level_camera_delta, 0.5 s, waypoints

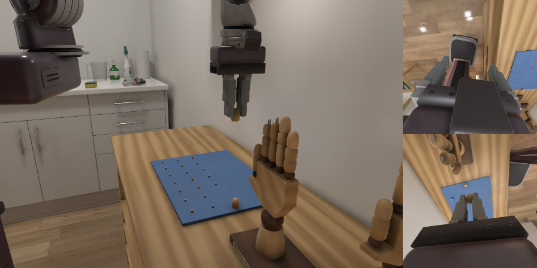R 68 122 530, 0 100 1, -95 0 -31, 16. L -470 118 868, 0 100 0, 100 0 8, 94. Base. Camera 394, 0 31 95, 100 0 0

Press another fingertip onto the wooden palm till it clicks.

R549470432499500500484 L500500500 B500500500
